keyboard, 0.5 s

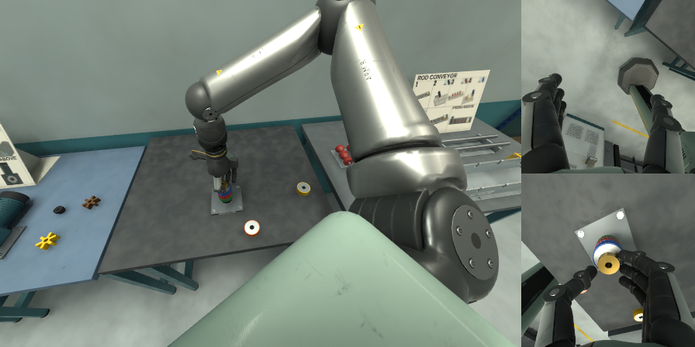R -122 487 361, 1 100 0, 18 0 98, 33, tips 0 -26 145, 23 24 147, 0 25 146, -23 24 147. L -528 248 -103, 0 100 0, 81 0 59, 126, tips 0 76 145, 23 -74 147, 0 -74 147, -23 -74 147. Base. Head -36 50. Camera 602, 0 77 64, 100 0 0

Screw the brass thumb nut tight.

R> a1 r1 s1 e8 x25 thumb 0 13 -5 index 0 -7 -3 middle 0 -7 -3 ring 0 -7 -3
